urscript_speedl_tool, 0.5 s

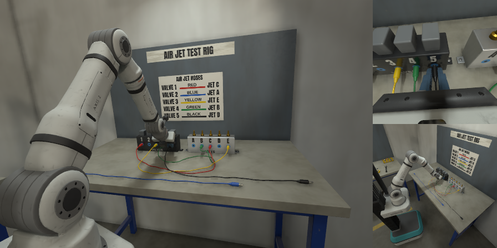R -110 319 957, 19 67 72, 97 0 -25, 13. Base. Camera 370, -1 21 98, 100 6 0

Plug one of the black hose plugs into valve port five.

speedl(in_tool([0.013, 0.001, 0.012, 0.00, 0.00, 0.00]), a=5)
rq_move(255)
set_base([0.000, 0.000, 0.000])
